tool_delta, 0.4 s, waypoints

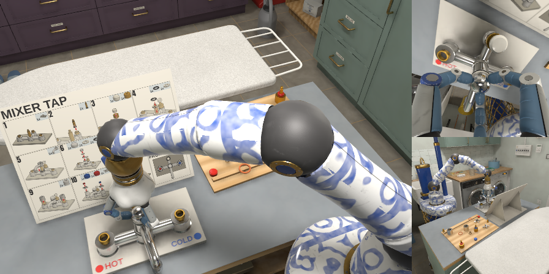R -167 748 458, 0 100 0, 98 0 21, 31, tips 0 -24 132, 20 12 132, -21 11 132. Base. Camera 853, -2 73 68, 100 3 0

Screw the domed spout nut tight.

R500500500500500466507t500496500i504501500m497502500 B500500500
